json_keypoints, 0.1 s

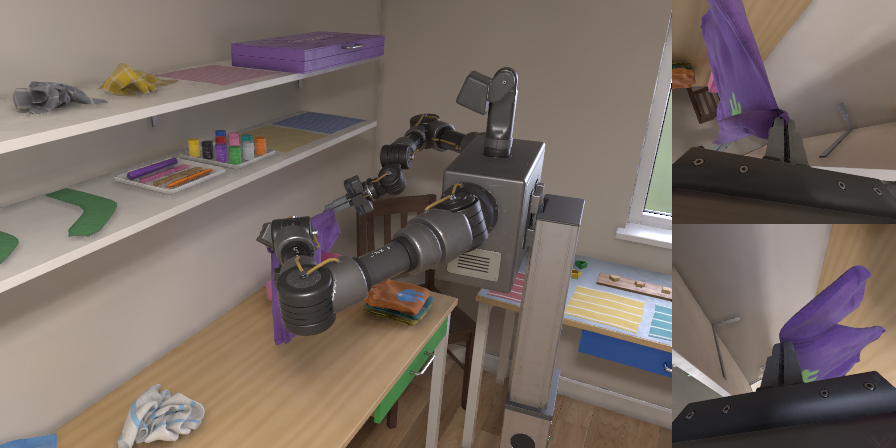R 546 -143 484, 81 36 -46, -42 -18 -89, 3. L 553 199 503, 65 -60 -46, 75 42 51, 4. Base. Camera -166 1439 1152, 37 -85 -38, -91 -41 2
{"right": {"points": [448.3, -185.5, 538.5, 550.9, -140.5, 494.0, 541.2, -144.6, 473.5]}, "left": {"points": [475.2, 271.4, 558.3, 561.9, 203.8, 508.9, 544.2, 193.9, 496.9]}, "base": [0.0, 0.0, 0.000]}

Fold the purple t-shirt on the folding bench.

{"right": {"points": [449.5, -187.3, 540.8, 551.6, -142.0, 495.2, 541.2, -146.6, 473.8]}, "left": {"points": [475.1, 271.6, 557.8, 560.8, 204.1, 506.9, 545.8, 195.6, 496.8]}}
